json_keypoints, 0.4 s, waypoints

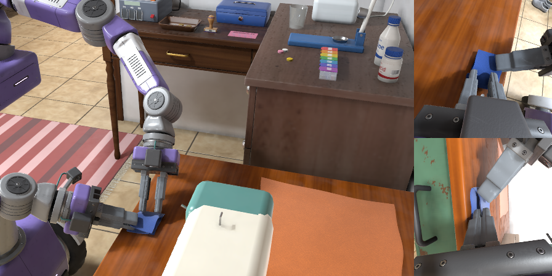R 568 -198 778, 89 32 -32, 30 11 95, 3. L 595 -153 785, 10 -70 -71, -99 -15 0, 22. Camera 872 -837 1390, -20 84 -51, 97 25 3
{"right": {"points": [461.5, -236.3, 816.3, 565.0, -199.1, 766.8, 571.8, -196.5, 788.3]}, "left": {"points": [582.3, -68.6, 869.4, 574.1, -155.6, 784.6, 615.3, -149.6, 784.6]}}

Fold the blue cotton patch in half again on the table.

{"right": {"points": [461.6, -236.1, 819.6, 562.6, -199.9, 762.7, 574.2, -195.8, 798.4]}, "left": {"points": [581.9, -69.5, 867.8, 573.5, -156.4, 782.8, 614.8, -150.3, 782.8]}}
